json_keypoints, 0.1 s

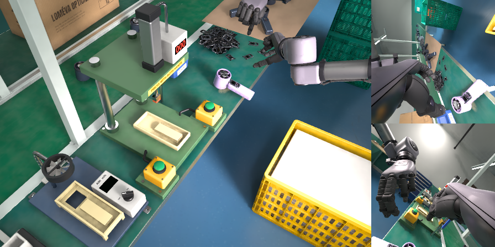R 449 2 237, 9 55 -83, 4 83 56, 0, tips 30 75 63, 19 33 118, 5 44 74, -11 40 66, -27 38 60. L 372 46 184, 71 -6 -70, 8 100 0, 67, tips 15 -6 124, 24 -88 126, 5 -88 125, -11 -40 66, -27 -37 59. Base. Camera 222 941 838, 29 -59 -75, -90 -44 0
{"right": {"points": [437.9, -64.8, 336.5, 448.3, -6.6, 231.6, 449.1, 10.0, 242.8], "thumb": [29.5, 75.3, 63.0], "index": [19.3, 33.3, 118.2], "middle": [5.0, 43.7, 74.3], "ring": [-11.3, 39.7, 66.0], "little": [-27.1, 37.7, 59.6]}, "left": {"points": [287.0, 53.7, 268.3, 375.8, 89.8, 183.9, 368.4, 2.7, 184.2], "thumb": [14.8, -5.6, 124.5], "index": [24.3, -88.2, 125.6], "middle": [5.0, -88.0, 125.1], "ring": [-11.3, -39.9, 65.9], "little": [-26.9, -37.1, 59.2]}, "base": [0.0, 0.0, 0.000]}

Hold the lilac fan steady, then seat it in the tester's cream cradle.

{"right": {"points": [437.8, -64.8, 315.7, 448.2, -6.6, 210.8, 449.0, 9.9, 221.9], "thumb": [22.5, 46.3, 80.0], "index": [20.1, 42.7, 122.6], "middle": [5.0, 43.7, 74.2], "ring": [-11.2, 39.8, 65.9], "little": [-26.9, 37.9, 59.7]}, "left": {"points": [287.0, 53.7, 248.3, 375.7, 89.8, 163.8, 368.4, 2.8, 164.1], "index": [23.9, -88.2, 125.6], "little": [-27.1, -37.1, 59.3]}, "base": [0.0, 0.1, 0.000]}
